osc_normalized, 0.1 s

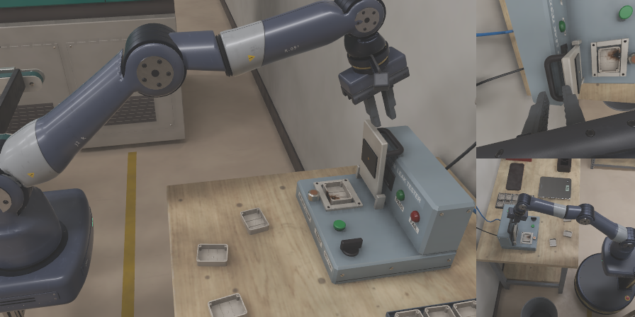R 776 -10 242, 38 2 -93, -92 -13 -38, 22. Camera 377 -709 694, 13 80 -59, 99 -17 0

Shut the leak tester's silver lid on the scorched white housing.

[0.024, -0.001, -0.004, 0.005, -0.017, -0.055, 0.60]
